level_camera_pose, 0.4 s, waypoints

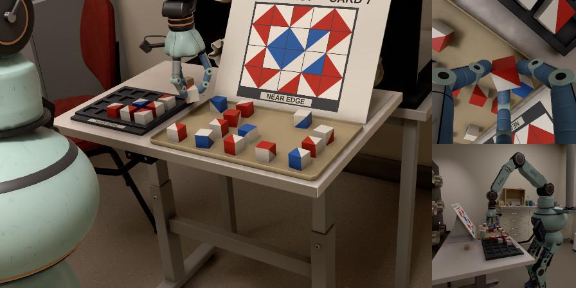R -112 508 1312, 0 100 0, 47 0 88, 34, tips 0 -26 147, 22 13 147, -21 12 147. Base. Camera 1312, -4 45 89, 100 9 0
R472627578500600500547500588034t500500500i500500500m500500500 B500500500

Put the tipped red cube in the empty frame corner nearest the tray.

R464625597501600500494500600019t500505498i494496498m506497498
